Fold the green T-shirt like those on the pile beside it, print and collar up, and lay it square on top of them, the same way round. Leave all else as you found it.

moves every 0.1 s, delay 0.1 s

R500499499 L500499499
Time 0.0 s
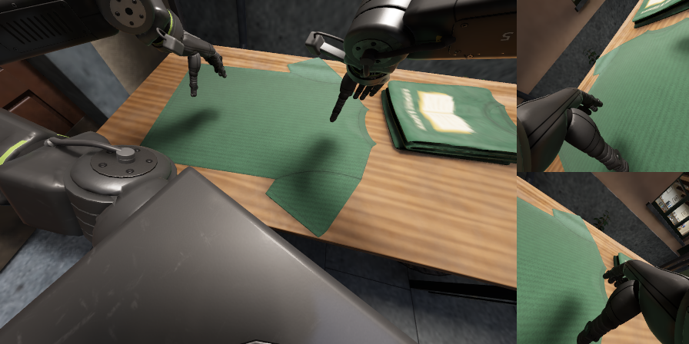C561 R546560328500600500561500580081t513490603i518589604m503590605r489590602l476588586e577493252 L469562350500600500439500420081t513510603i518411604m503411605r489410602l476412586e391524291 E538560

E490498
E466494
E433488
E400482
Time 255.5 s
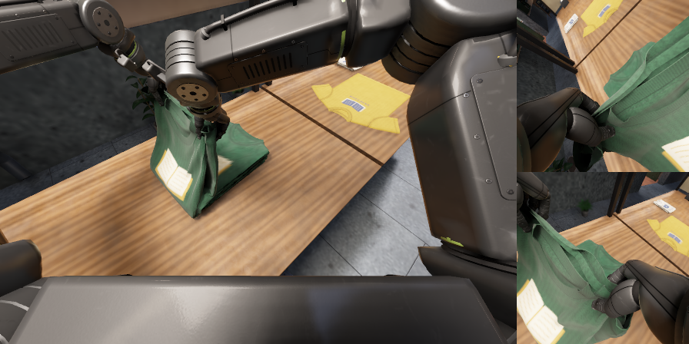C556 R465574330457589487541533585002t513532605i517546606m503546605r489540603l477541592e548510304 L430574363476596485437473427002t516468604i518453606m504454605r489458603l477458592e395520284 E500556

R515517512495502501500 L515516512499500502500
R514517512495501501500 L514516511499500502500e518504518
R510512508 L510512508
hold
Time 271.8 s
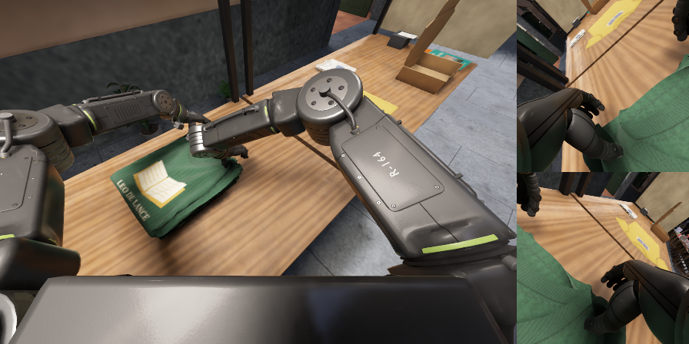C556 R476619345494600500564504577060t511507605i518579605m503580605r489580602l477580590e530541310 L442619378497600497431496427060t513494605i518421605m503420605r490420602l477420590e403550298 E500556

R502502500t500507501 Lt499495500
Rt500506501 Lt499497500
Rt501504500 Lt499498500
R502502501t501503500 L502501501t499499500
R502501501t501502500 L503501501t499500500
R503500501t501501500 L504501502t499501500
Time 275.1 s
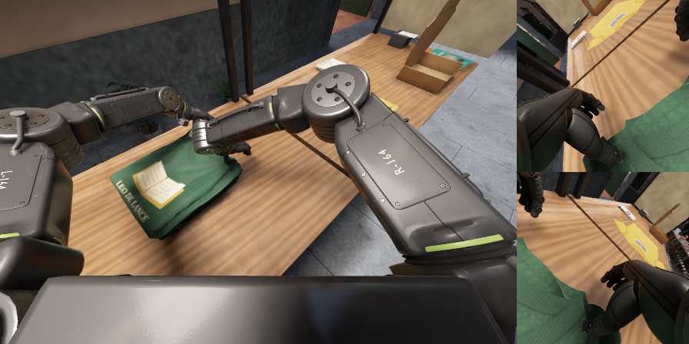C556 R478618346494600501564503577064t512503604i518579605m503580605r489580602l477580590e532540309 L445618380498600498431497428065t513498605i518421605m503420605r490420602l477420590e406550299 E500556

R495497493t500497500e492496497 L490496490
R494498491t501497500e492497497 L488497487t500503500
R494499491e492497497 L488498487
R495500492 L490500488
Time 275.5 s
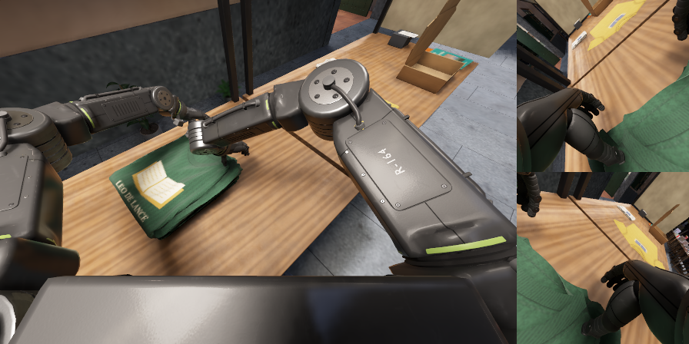C556 R477616345494600501564503577067t512500605i518579605m503580605r489580602l477580590e530538309 L442617377498600498431497427067t513500605i518421605m503420605r490420602l477420590e402549297 E500556

R497502494500499500500t500499500 L493502491
R498505496 L496505494
R499507497 L498506496
L499505497
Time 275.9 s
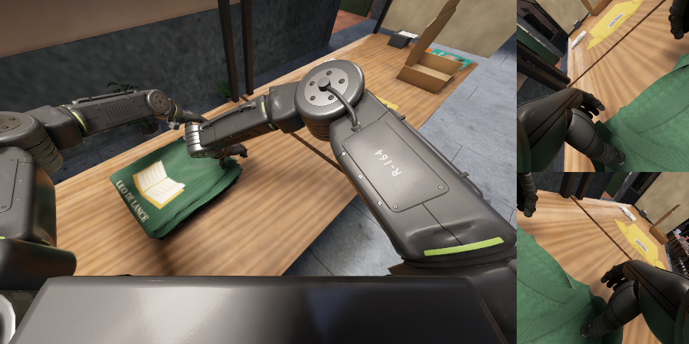C556 R475617343495600501563502578068t513499605i518579605m503580605r489580602l477580590e529538308 L440618375498600498431497427067t513501605i518421605m503420605r490420602l477420590e400549294 E500556

L500503498
L500501498500500501500t499501499
hold
Rt500499499
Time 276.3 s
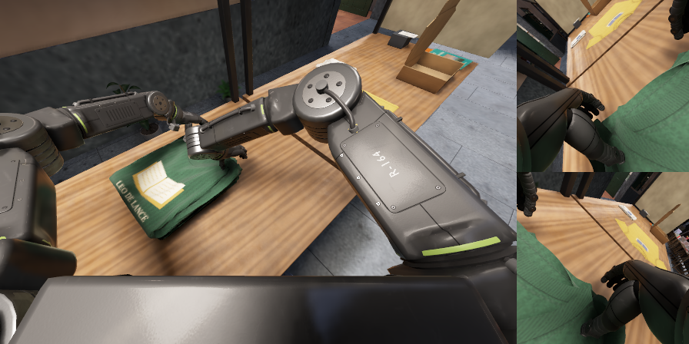C556 R475618343494600501563503578067t513500605i518579605m503580605r489580602l477580590e528539308 L439619375498600498431497427067t513500605i518421605m503420605r490420602l477420590e399550294 E500556

L501501499500500500500
hold
Lt500502500
hold
R501501499
Rt500499500
L500501498
hold
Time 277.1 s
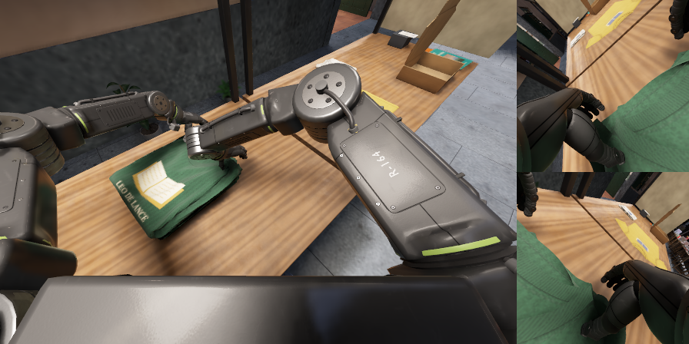C556 R475619343494600501563503578068t513499604i518579605m503580605r489580602l477580590e528539308 L439619375497600497431496427067t513500604i518421605m503420605r490420602l477420590e399550295 E500556

Lt499502500
Rt500499501
R501501500 L502502499
R502501500 L503502501
R502501501 L504501501t500503500
R503501501t500498500 L504501502
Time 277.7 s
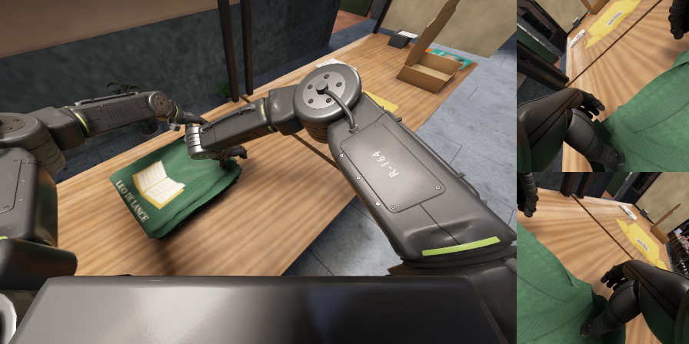C556 R475619343494600501563503578068t513499605i518579605m503580605r489580602l477580590e528539309 L440619375497600497431496427068t512501604i518421605m503420605r490420602l477420590e400550295 E500556

R503501501t499499499 L504501502
R503501501 L504501502
R503501501 L504501502t500498500
R503501502 L505501502
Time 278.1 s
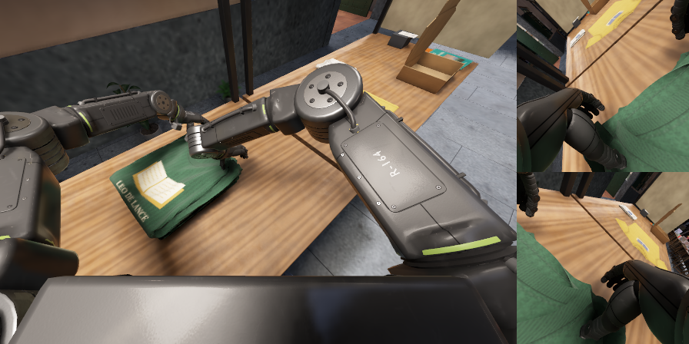C556 R476619344494600501563503578070t513497604i518579605m503580605r489580602l477580590e529539309 L441619376497600497431496427072t512505604i518421605m503420605r490420602l477420590e401550296 E500556

R504501502t499502500 L505501503t500496501
L505501503t500495501
R504501502t499504501 L505501503t500494501
L506501503t499492501
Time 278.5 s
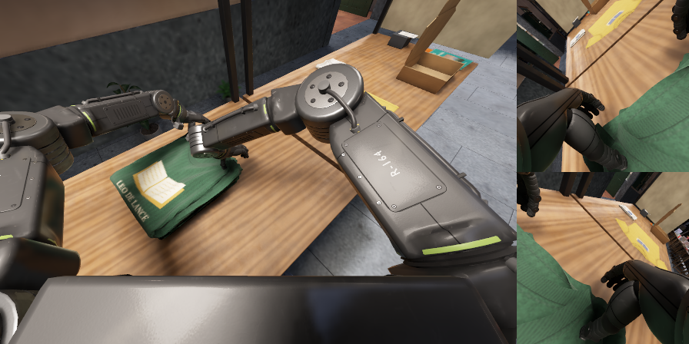C556 R476619344494600501563503578071t513496604i518579605m503580605r489580602l477580590e529539309 L442619377497600497431496427073t513506604i518421605m503420605r490420602l477420590e402551297 E500556

R504501502t499505501 L506501503t499492501
R504501502 L506501503t499491501
R504501502t500506501 L505501503
R504501502t500507501 L505501503t499491501
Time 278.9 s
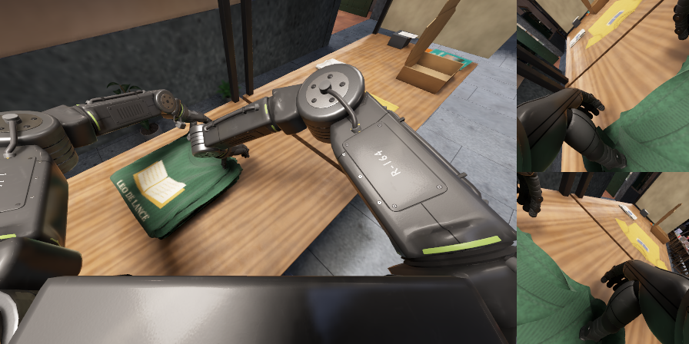C556 R477619345494600501563503578071t513496604i518579605m503580605r489580602l477580590e530539309 L443620378497600497431496427071t513504604i518421605m503420605r490420602l477420590e404551298 E500556

R504501502 L505501503t499491501
R504501502t499508501 L506501503t499490501
hold
Rt499508501 Lt500489501
